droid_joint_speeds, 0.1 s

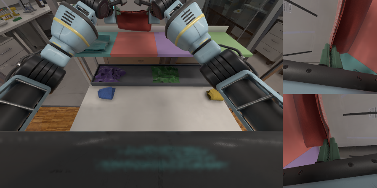R joints 89 4 -51 54 24 -51 -53, 761 -41 1289, 93 21 -31, 31 0 95, 4. L joints 87 14 -48 62 31 -51 -59, 762 123 1290, 93 -21 -31, -31 0 -95, 5. Torso joints 519. Base. Head 0 52. Camera 84 0 1437, 62 0 -78, 0 -100 0

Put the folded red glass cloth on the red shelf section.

[-0.18, 0.03, -0.01, 0.15, -0.21, -0.01, 0.25, 1.00, -0.19, 0.06, -0.03, 0.18, -0.14, 0.04, 0.13, 1.00, 0.000, 0.000, 0.000, 0.00, 0.00, 0.00]
